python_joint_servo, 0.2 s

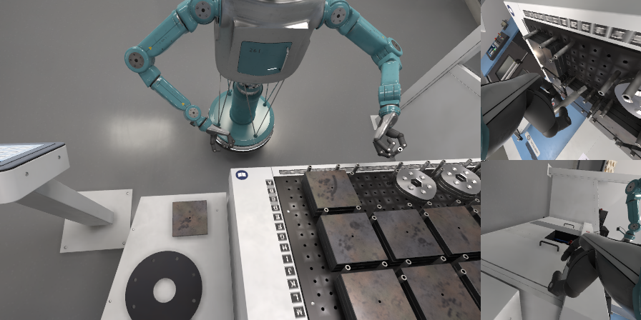R joints 39 59 -76 107 -29 0 8, 458 -167 115, 80 17 -57, -21 98 0, 15, tips 17 26 106, 17 68 107, 6 44 74. L joints 34 64 -18 112 34 -27 -68, 637 387 457, 92 39 5, -39 89 24, 2, tips 18 -34 106, 19 -57 107, 6 -45 63. Torso joints 241. Base. Camera 930 -245 1217, -36 12 -92, 8 99 10
right.servo_j([0.677, 1.025, -1.321, 1.864, -0.508, -0.008, 0.144])
right.gripper.move(0.015)
right.move_thumb(0.017, 0.026, 0.106)
right.move_index(0.017, 0.068, 0.107)
right.move_middle(0.006, 0.044, 0.074)
left.servo_j([0.598, 1.112, -0.309, 1.957, 0.593, -0.467, -1.184])
left.gripper.move(0.002)
left.move_thumb(0.018, -0.034, 0.106)
left.move_index(0.019, -0.057, 0.107)
left.move_middle(0.006, -0.045, 0.063)
torso.move(0.241)
base.move(0.000, 0.000, 0.000)

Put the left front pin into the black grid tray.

right.servo_j([0.678, 1.024, -1.322, 1.863, -0.508, -0.008, 0.144])
right.move_thumb(0.017, 0.025, 0.106)
right.move_index(0.018, 0.068, 0.107)
left.servo_j([0.563, 1.070, -0.302, 1.924, 0.544, -0.401, -1.194])
left.gripper.move(0.001)
left.move_thumb(0.019, -0.042, 0.103)
left.move_index(0.020, -0.049, 0.103)
left.move_middle(0.006, -0.044, 0.063)
